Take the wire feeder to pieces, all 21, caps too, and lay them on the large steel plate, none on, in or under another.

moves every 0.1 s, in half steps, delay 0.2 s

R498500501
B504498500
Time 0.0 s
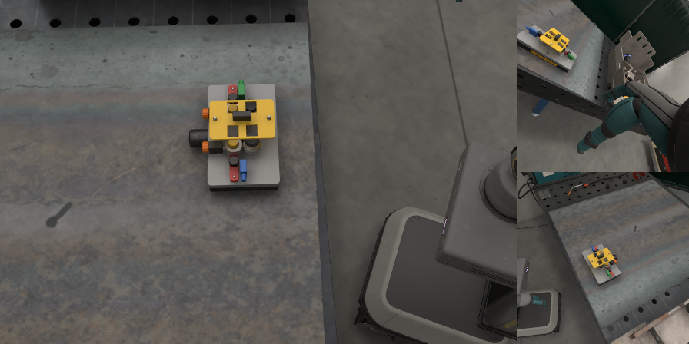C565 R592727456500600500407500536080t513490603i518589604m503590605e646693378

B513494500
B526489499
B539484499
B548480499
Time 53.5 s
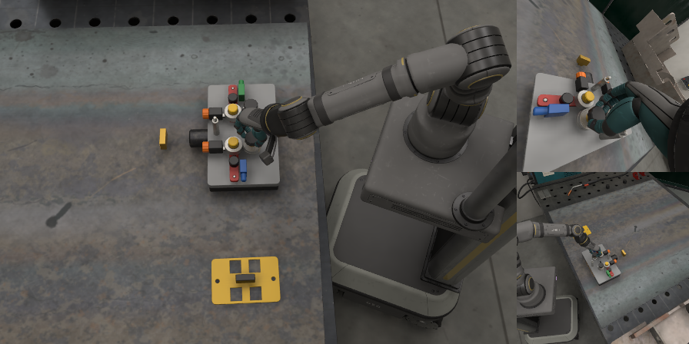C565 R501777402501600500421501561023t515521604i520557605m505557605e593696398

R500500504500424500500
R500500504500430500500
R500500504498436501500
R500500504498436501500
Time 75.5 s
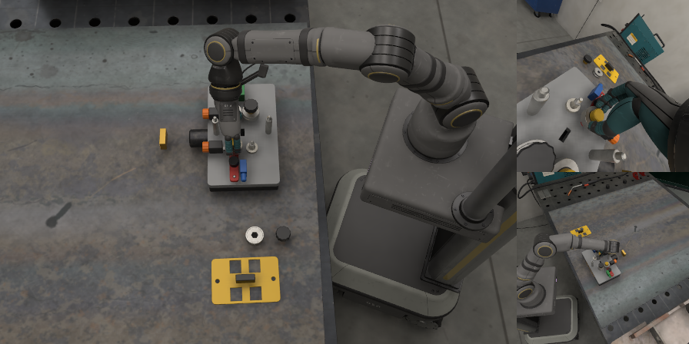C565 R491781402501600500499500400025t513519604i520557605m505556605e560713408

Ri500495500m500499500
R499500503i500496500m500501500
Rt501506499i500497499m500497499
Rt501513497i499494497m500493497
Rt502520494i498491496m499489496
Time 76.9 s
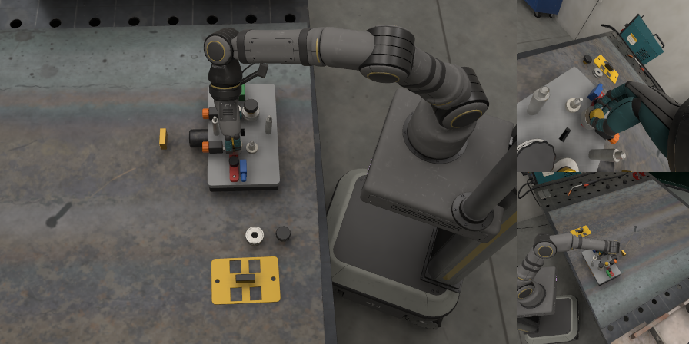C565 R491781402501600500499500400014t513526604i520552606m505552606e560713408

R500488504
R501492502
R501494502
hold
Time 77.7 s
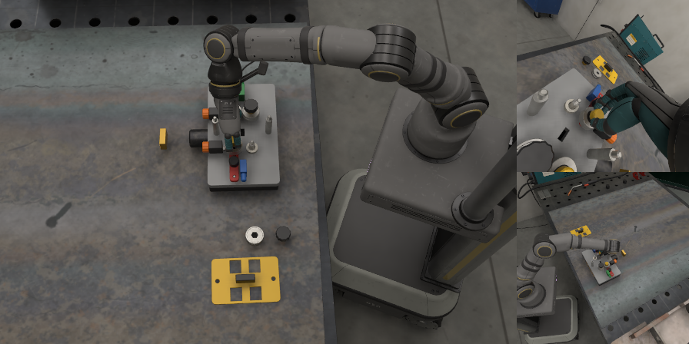C565 R491779402501600500499500400014t512525604i521551605m505552605e561712409

R512466488498510501500t501511496i498493498
R523468474498520501500t501511497i499494498m499493497
R534484459500530500500t501507498i499497499m499496498
R543500451500538500500t501508498
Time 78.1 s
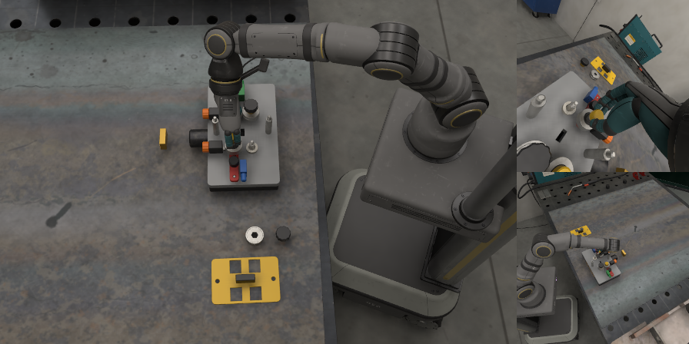C565 R492776402500600500497500400014t512523604i520550605m506551605e563711408

R547514446500540500500t501509498m500495498
R547520446500542500500t501510498i499496499
R547524446500542500500
R547528446500542500500
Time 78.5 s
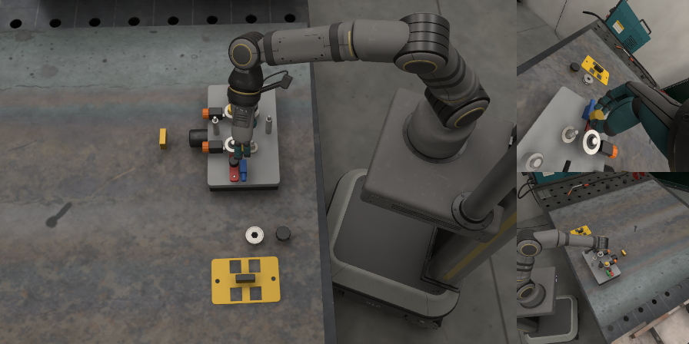C565 R499775393500600500475500403015t512523604i520550605m505552605e575702406

R547532446500542500500i499495498
R547538444500542500500
R545544445500542500500
R544548448500540500500
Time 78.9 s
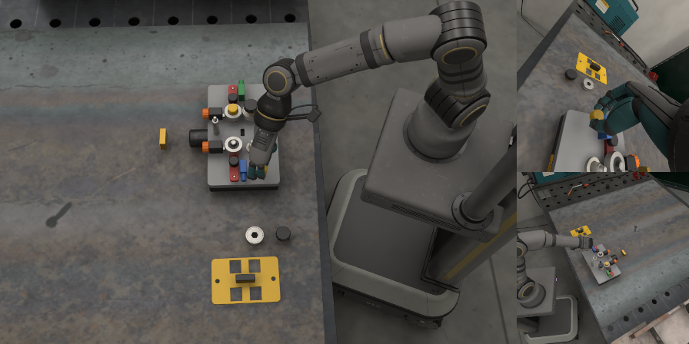C565 R507780383500600500450500413015t513523604i520551605m505552605e587697407

R537550458500532500500
R528550467500526500500
R517550481500516500500
R509544491500508500500
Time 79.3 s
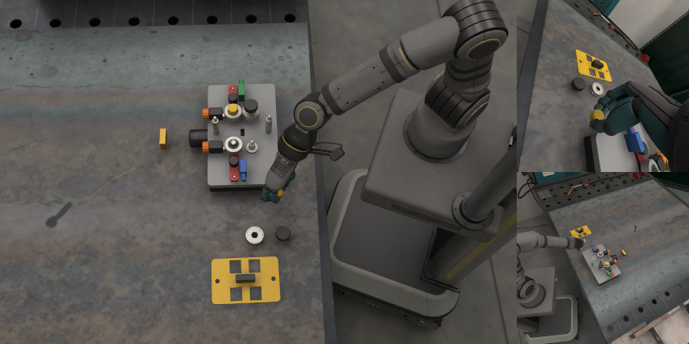C565 R515789373500600500430500429015t512523604i520550605m505552605e593695408

R504534500
R501524502
Rt501506499i499498500m500496499
hold
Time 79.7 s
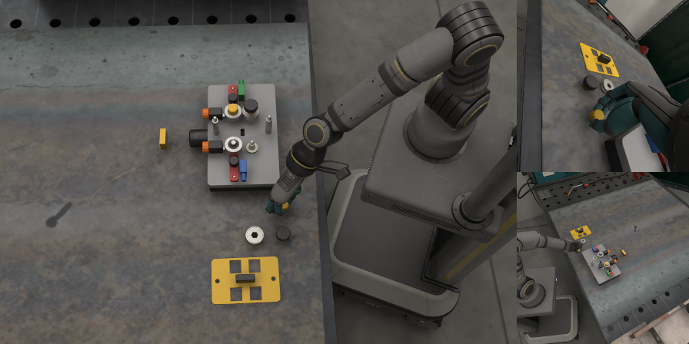C565 R518797370500600500425500434015t513523604i520550605m505552605e590696405

R500500500t501506498
hold
hold
Rt500505499i500498499m500497499
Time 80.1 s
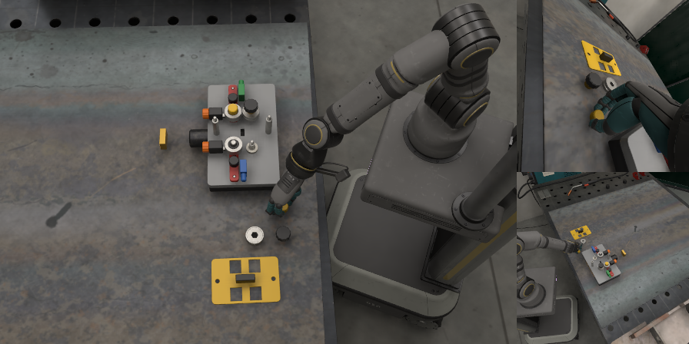C565 R518799370500600500425500434015t513523604i520550605m506552605e589696405

R499502503t500502500i500499500m500499500
Rt500499500i500501500m500501500
R501500502t500499500i500502500m500502500
R501498502t500498500i500503500m500503500
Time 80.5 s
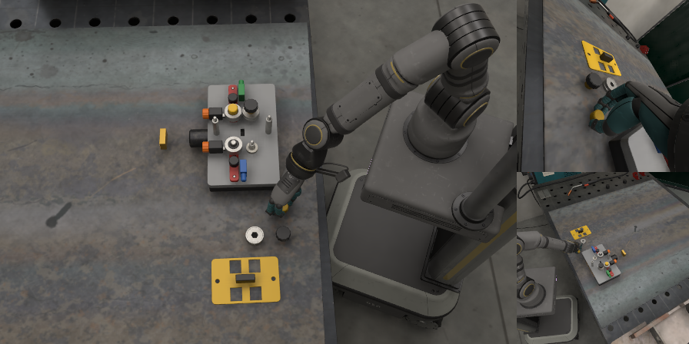C565 R518799370500600500425500434016t513522604i520550605m506552605e589697405

R501494502t500498500i500503500m500503500
R499480503t500495500i500507500m500507500
R497464504500502500500t500496500i500508500
R485446514500504500500t500499500
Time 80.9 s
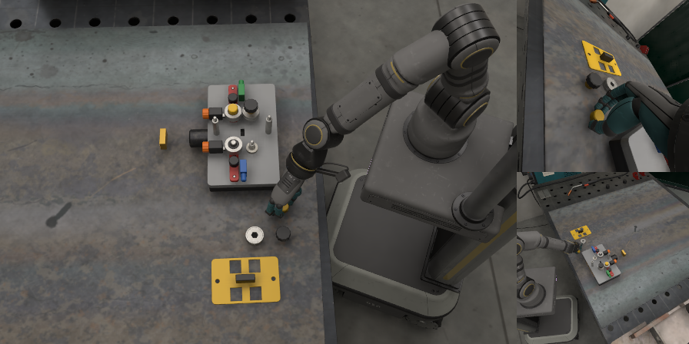C565 R518799370500600500425500434020t513520604i520553605m506554605e589696405

R466432527500508500500
R445428546500512500500i500501500
R427430561500514500500
R422438568500516500500
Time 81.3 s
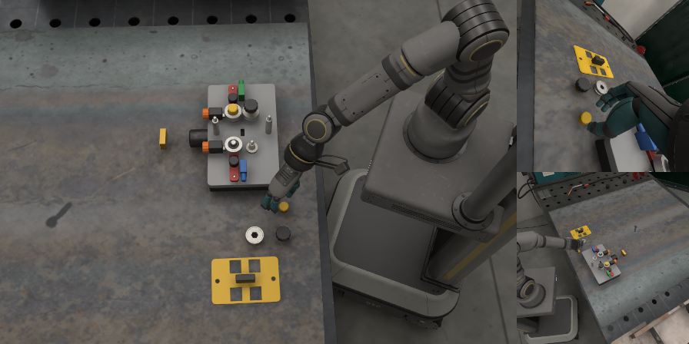C565 R515790372500600500424500435030t513518604i520561605m506560605e593695408

R425448567500516500500e475506485
R433462559500516500500
R440474551500512500500
R449490542500510500500
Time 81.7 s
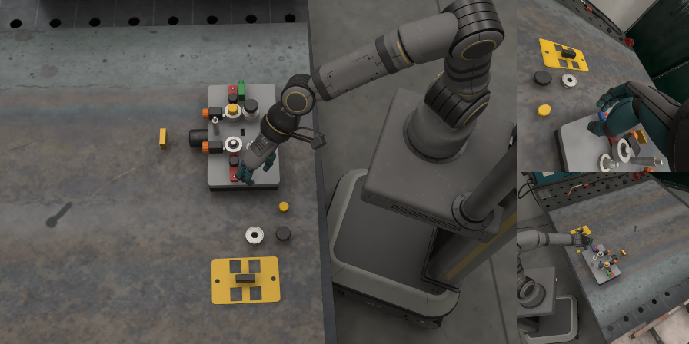C565 R502778383500600500418500443029t513518604i520561605m506560605e591695408

R461504534500508500500
R479510521
hold
hold
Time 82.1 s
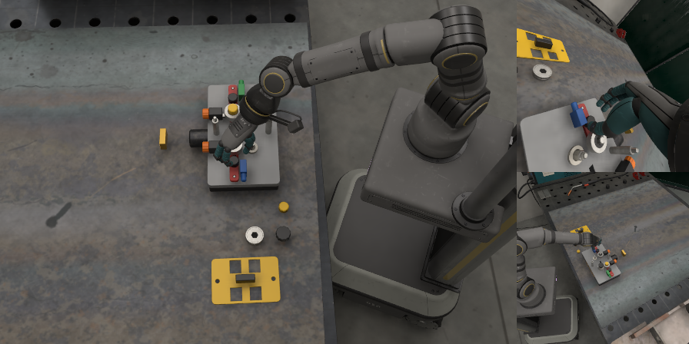C565 R492776391501600500414501449029t513518604i520561605m506560605e585698405

hold
R498512501
R498526501
R498534501
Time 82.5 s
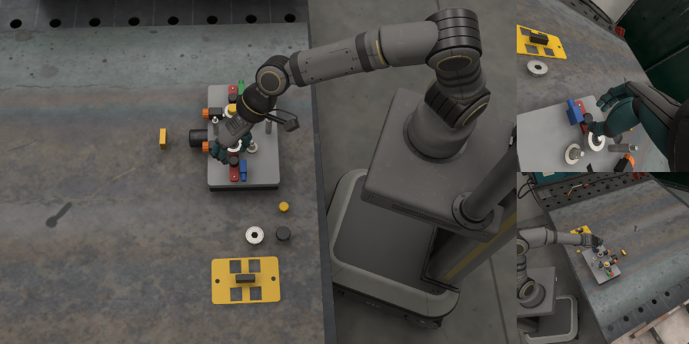C565 R491777392501600500414500450029t513518604i520561605m506560605e584698404

R500534500
R501528502501502502500
R501522502
R499512503
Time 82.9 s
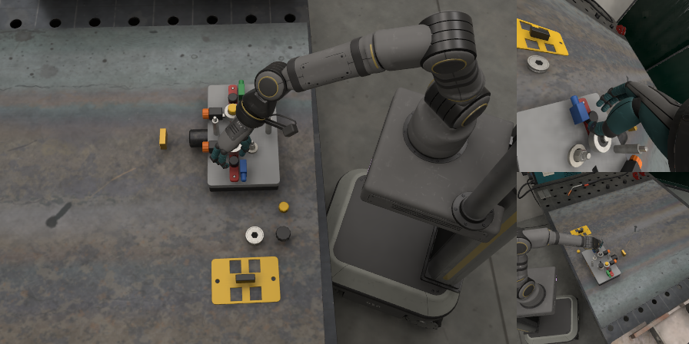C565 R491782392500600500414500450029t513518604i520561605m506560605e581699404

hold
hold
hold
Rt499502500i500497500m500497500
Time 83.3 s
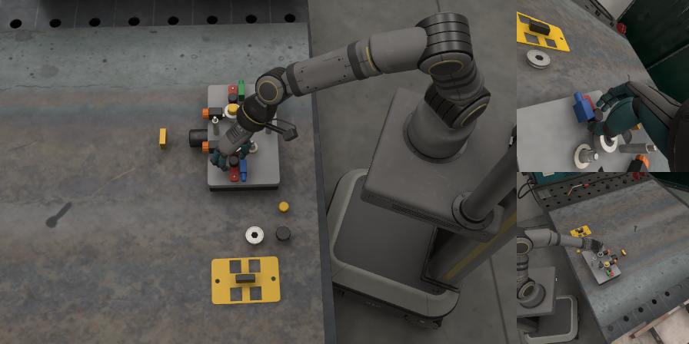C565 R491785392500600500413500450029t513518604i520561605m506560605e580700403

Rt499504500i500495500m500494500
Rt500504500i500495500
Rt500504500i500494500m500494500
R501500502t500504500i500494500m500494500
Rt500504500i500494500m500494500
Rt500499500i500494500m500499500
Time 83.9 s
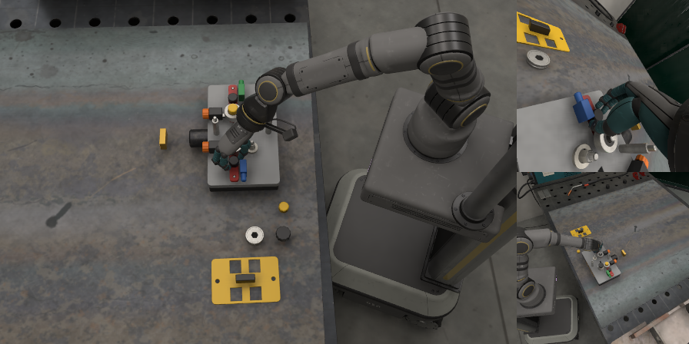C565 R491785392500600500413500450020t513522604i520555605m506555606e580700403

Rt501507499i499496499m500496498
Rt502515495i498493497m499492496
Rt502522492i498490495m499489494
Rt502518494i498492497m499491496
R500498500
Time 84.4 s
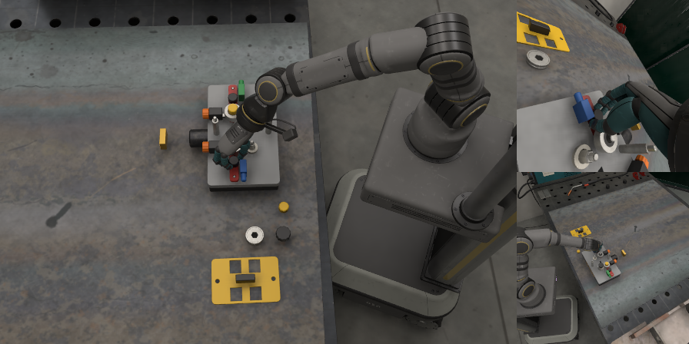C565 R491785392500600500413500450015t513524604i520552606m505551605e580700403

R500496500i498491497
R500492500
R501490502
R501488502t502519494m500491496
R501488502t502520493i498490496
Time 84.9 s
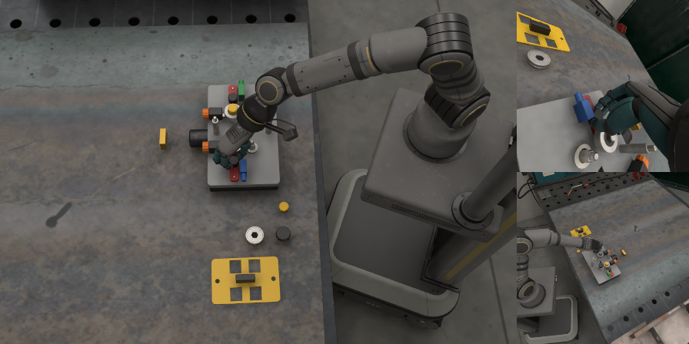C565 R491785392500600501413500450014t512524604i520552605m505551605e580700403

R499494503
Rt502519493
hold
hold
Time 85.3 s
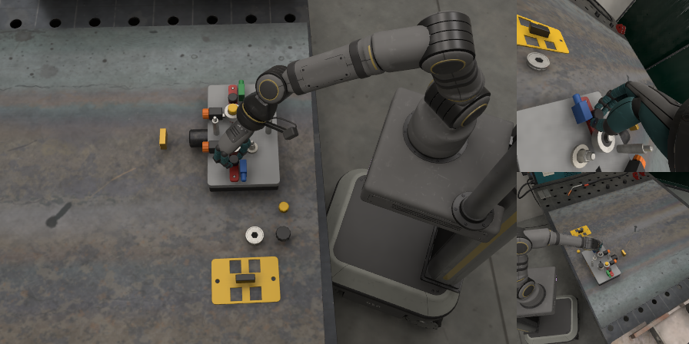C565 R491783392500600500413500450014t512525604i519552605m505551605e581699404

R501484502t502516494i499491497m500492496
R504470498t501514496i499492498m500493497
R513462481t501513496i499493498
R525466459500498500500t501512497m500494498
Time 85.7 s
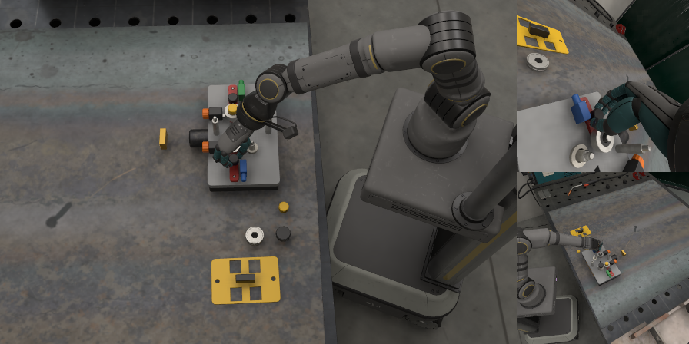C565 R491782392500600500413500450014t513525604i520552605m505551605e581699404

R540488435t501511497i499494498m500495498
R551514416499498498500
R551542416499498498500t501511497
R544558430t501510497
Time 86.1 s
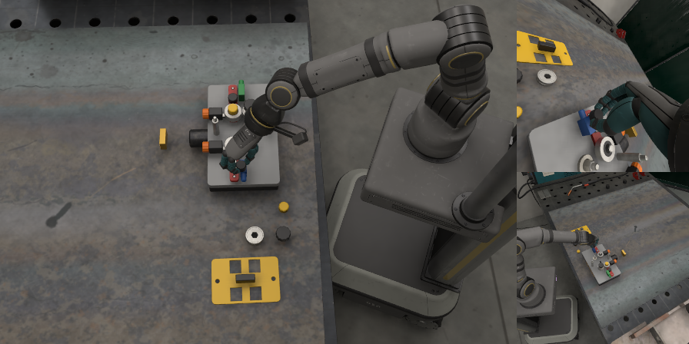C565 R496778384499600501414500450015t512524604i520552605m505551605e587697405

R530568452500498500500i499495498
R519568471
R508562485
R505554496e474512488
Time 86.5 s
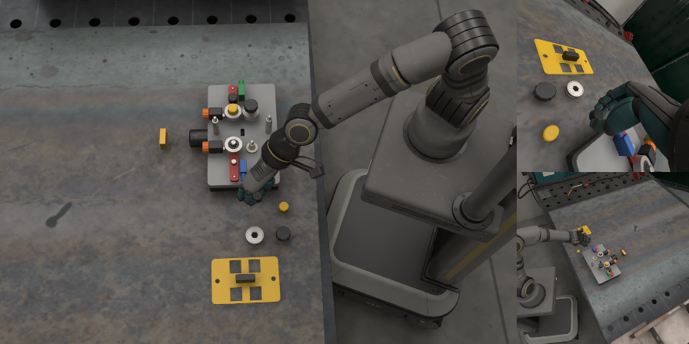C565 R504788371500600501414500449015t512524604i520552605m505551605e588697402

R502540499m500496498
R501526502
R501514502
hold
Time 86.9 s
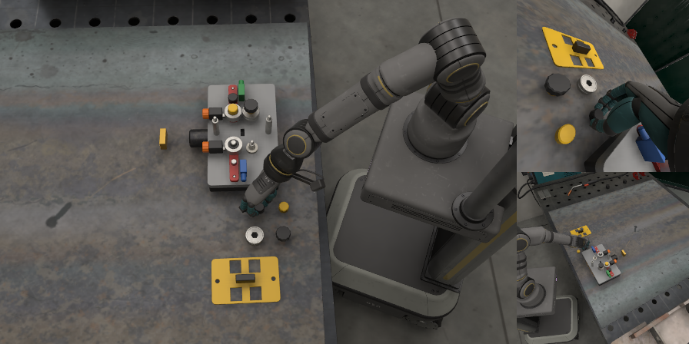C565 R504798370500600501414500449015t512524604i520552605m505551605e583699400

hold
hold
Rt500505499i500497499m500498499
Rt500499500i500499500m500499500
Ri500501500m500501500
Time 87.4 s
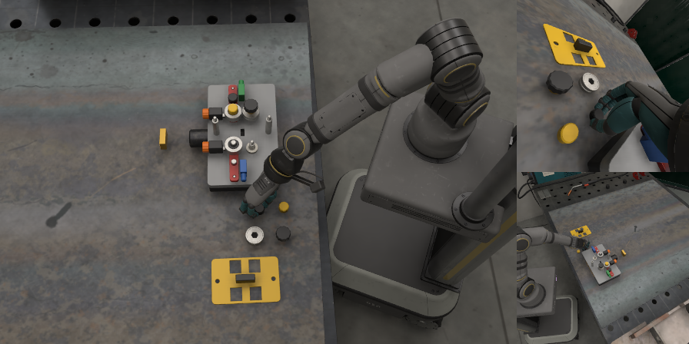C565 R504799370500600500414500449015t512524604i520552605m505552605e582700400

Rt500498500i500502500m500502500
R499498503t500498500i500503500m500503500
R499494503t500498500i500503500m500503500
R498484501t500492500i500509500m500510500
R499470503t500488500i500514500m500514500
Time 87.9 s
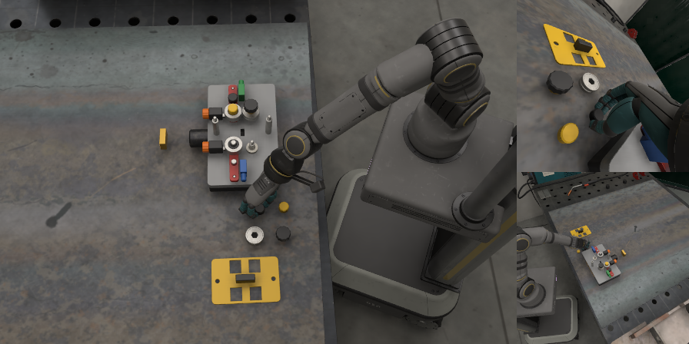C565 R505799370500600500414500449020t512521604i520554605m506554605e582700400

R497452508498498501500t500490500
R493436519500494500500
R484426541500486500500m500503500
R474426561500478500500t501499500
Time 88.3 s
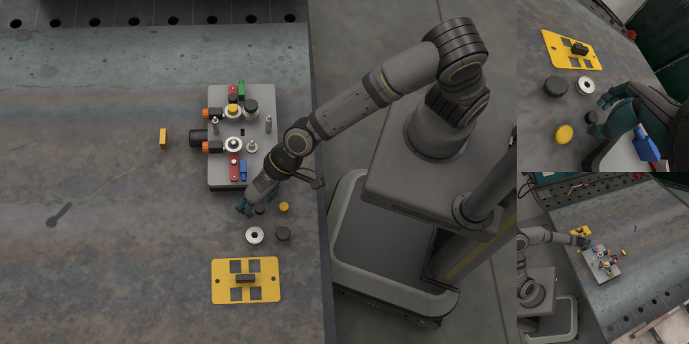C565 R504794370500600500414500448041t512512604i520566605m506566605e585698400

R467434580500470500500
R464444586500468500500
R465458585500468500500
R467468580500470500500
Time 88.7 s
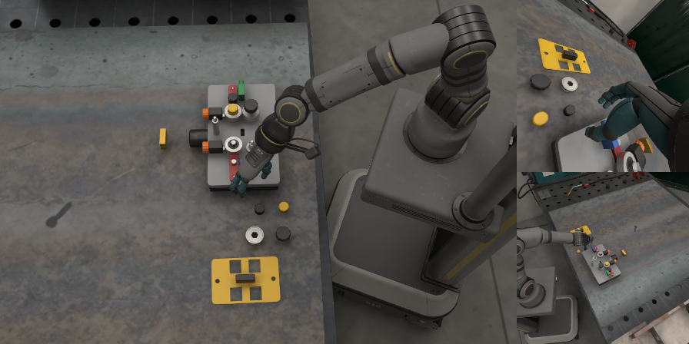C565 R500781379499600500421500438046t513510604i520569605m506569605e588697405

R470480572500474500500
R473490564500476500500
R478504551499482498500
R483514539500486500500
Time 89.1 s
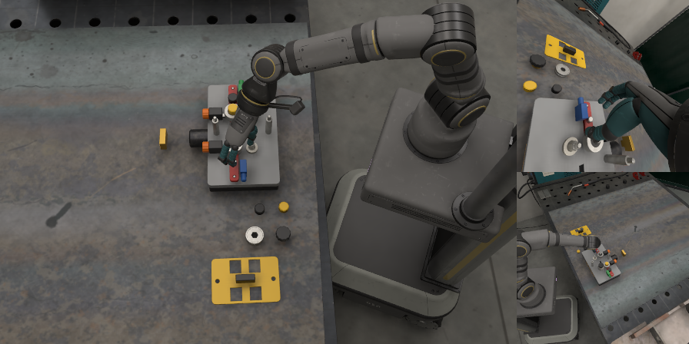C565 R494775394499600500435500424047t513509604i520569605m506569605e581699407

R491514522
hold
hold
R501500502
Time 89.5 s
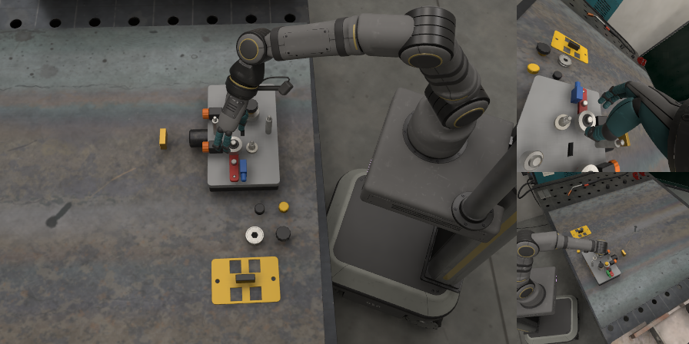C565 R491776401500600500443500418047t513509604i520569605m506569605e575702408

hold
R501502502
R501512502
R501526502499500498500e488508493
R500536504e485510492
